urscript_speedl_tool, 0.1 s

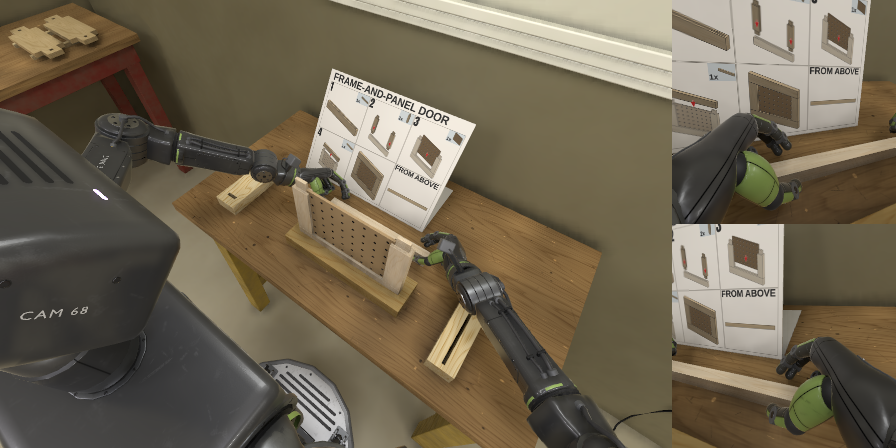R 199 686 421, -56 71 43, 61 0 79, 39, tips 15 20 124, 24 74 126, 6 75 125, -10 40 66, -21 39 59. L -6 684 580, 56 71 -43, -61 0 -79, 39, tips 15 -21 124, 23 -75 125, 6 -75 125, -10 -40 66, -21 -39 59. Base. Camera 1535, -1 81 59, 100 2 0

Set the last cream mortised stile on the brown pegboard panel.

speedl(in_tool([-0.045, 0.002, 0.043, 0.00, 0.00, 0.00]), a=5) # right
rq_move(169) # right
set_thumb([-0.002, 0.012, 0.000]) # right
set_index([0.000, 0.000, 0.000]) # right
set_middle([0.000, -0.014, 0.000]) # right
set_ring([0.000, 0.000, 0.000]) # right
set_little([0.000, 0.000, 0.000]) # right
speedl(in_tool([-0.042, -0.001, 0.042, 0.00, 0.00, 0.00]), a=5) # left
rq_move(170) # left
set_thumb([0.000, 0.000, 0.000]) # left
set_index([0.000, 0.000, 0.000]) # left
set_middle([0.000, 0.000, 0.000]) # left
set_ring([0.001, 0.004, 0.010]) # left
set_little([0.000, 0.000, 0.000]) # left
set_base([0.000, 0.000, 0.00])
